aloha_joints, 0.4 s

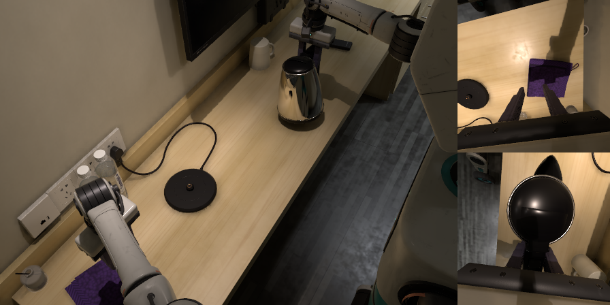R joints 84 47 -79 32 -98 89 -106, 567 -552 885, 2 -1 -100, 100 1 2, 36. L joints 83 27 -81 52 -100 83 -159, 649 252 879, 13 -4 -99, 6 100 -3, 49. Torso joints 342. Camera 151 481 1739, 39 -53 -75, -84 -54 -5
[1.445, 0.479, -1.406, 0.909, -1.744, 1.449, -2.774, 0.39, 1.465, 0.816, -1.374, 0.565, -1.713, 1.547, -1.842, 0.28, 0.342]

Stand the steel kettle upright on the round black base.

[1.444, 0.481, -1.406, 0.912, -1.744, 1.448, -2.773, 0.39, 1.490, 0.845, -1.375, 0.623, -1.712, 1.599, -1.813, 0.20, 0.342]
